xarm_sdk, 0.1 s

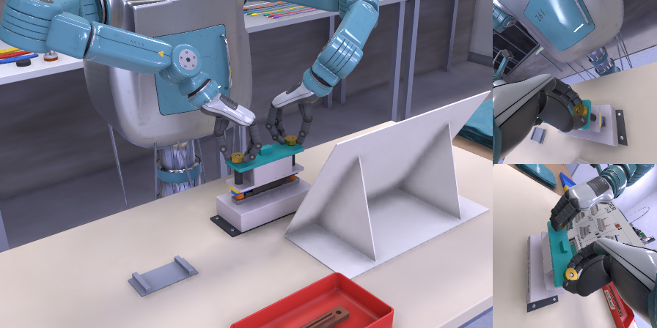R 420 -69 160, -1 0 -100, 67 74 -1, 22, tips 15 27 124, 24 64 126, 7 64 125. L 418 69 160, 0 0 -100, 80 60 0, 22, tips 15 -26 124, 24 -64 126, 6 -63 125. Base. Camera 1405 -694 713, -75 49 -44, 56 83 -3
right.set_servo_cartesian([419.9, -69.3, 160.2, -179.6, -0.1, 138.1])
right.set_gripper_position(199)
right.move_thumb(14.7, 26.6, 124.1)
right.move_index(24.1, 63.8, 125.6)
right.move_middle(6.5, 64.2, 125.3)
left.set_servo_cartesian([418.4, 68.8, 160.2, -179.7, -0.1, 126.6])
left.set_gripper_position(199)
left.move_thumb(15.0, -26.1, 124.3)
left.move_index(23.8, -64.0, 125.6)
left.move_middle(6.0, -63.0, 125.3)
base.move(0.0, 0.0, 0.0)

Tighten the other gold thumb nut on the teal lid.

right.set_servo_cartesian([421.7, -70.6, 160.3, -179.9, 0.3, 112.2])
right.set_gripper_position(65)
right.move_thumb(15.9, 40.1, 121.0)
right.move_index(22.7, 55.6, 123.2)
right.move_middle(5.7, 56.4, 122.2)
left.set_servo_cartesian([417.9, 70.7, 159.3, -180.2, -0.2, 101.2])
left.set_gripper_position(65)
left.move_thumb(16.0, -38.0, 121.3)
left.move_index(22.6, -56.0, 123.3)
left.move_middle(6.0, -57.0, 122.8)
base.move(-0.1, 0.0, 0.0)
